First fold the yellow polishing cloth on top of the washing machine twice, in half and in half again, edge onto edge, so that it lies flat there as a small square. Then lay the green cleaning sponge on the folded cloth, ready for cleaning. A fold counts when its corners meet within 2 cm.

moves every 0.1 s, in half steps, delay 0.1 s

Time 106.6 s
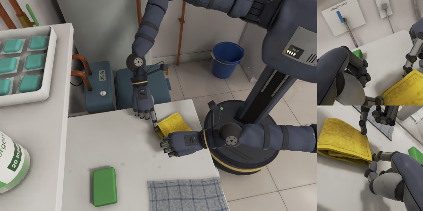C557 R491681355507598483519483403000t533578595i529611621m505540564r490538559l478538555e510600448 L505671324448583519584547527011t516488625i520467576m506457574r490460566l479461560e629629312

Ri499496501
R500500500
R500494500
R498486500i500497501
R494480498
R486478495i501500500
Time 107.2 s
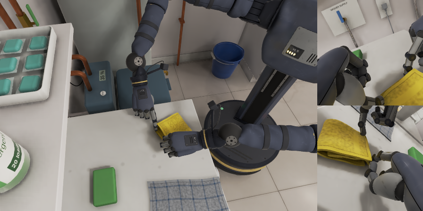C557 R490678355506598484519483403000t533578595i529608622m505540564r490538559l478538555e510598448 L505671324448583519584547527011t516488625i520467576m506457574r490460566l479461560e629629312

R476484497i500502500
R468490499
R468500505
R474504507
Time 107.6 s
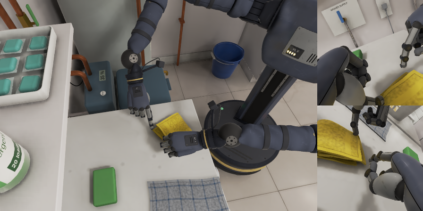C557 R485676355506598484519483403000t533578595i529610622m505540564r490538559l478538555e510599446 L505671324448583519584547527011t516488625i520467576m506457574r490460566l479461560e629629312

R484504505
hold
R500500500500498500500
hold
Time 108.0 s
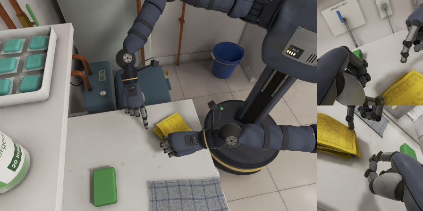C557 R482677356507598484519483403000t533578595i529610622m505540564r490538559l478538555e510600446 L505671324448583519584547527011t516488625i520467576m506457574r490460566l479461560e629629312

hold
L498494500500498502500
L498486500
L502480498
